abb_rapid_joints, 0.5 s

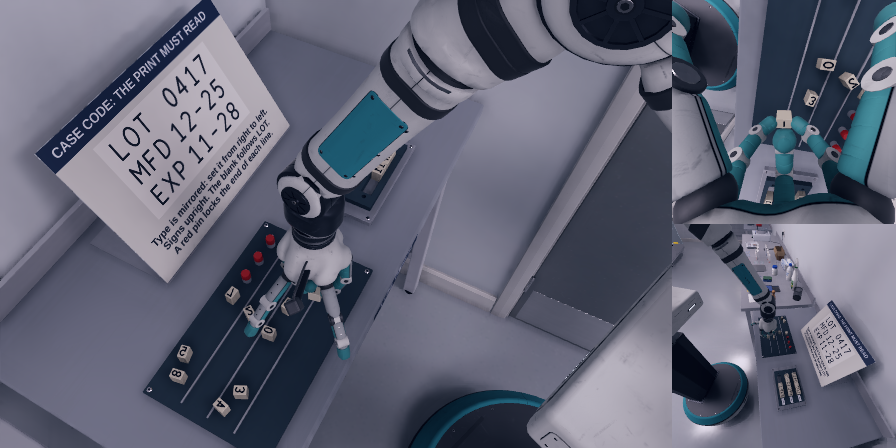R joints -24 43 109 11 29 34, 501 224 78, -5 8 -100, 94 -33 -7, 88, tips 0 -119 127, 112 -36 129, 10 14 148, 13 -17 94, -16 -5 148. Torso joints 855. Base. Camera 194 454 849, 41 -37 -83, -66 -75 0
MoveAbsJ [-24.2,43.0,108.8,10.6,29.3,34.2], vmax, fine, tool0;
g_MoveTo 88.3;
Set_thumb [0.0,-118.6,126.9];
Set_index [111.8,-36.3,129.3];
Set_middle [9.9,13.7,147.6];
Set_ring [12.6,-16.7,93.7];
Set_little [-15.6,-5.5,147.6];
Set_torso [855.0];
Set_base [0.0,0.0,0.0];

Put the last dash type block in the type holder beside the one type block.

MoveAbsJ [-8.4,45.5,103.3,8.5,33.0,27.0], vmax, fine, tool0;
g_MoveTo 73.2;
Set_thumb [0.0,-118.7,126.8];
Set_index [111.6,-36.7,129.5];
Set_middle [4.0,8.7,144.3];
Set_ring [12.6,-16.8,94.2];
Set_little [-8.9,-1.6,144.3];
Set_base [-0.2,-0.1,0.0];
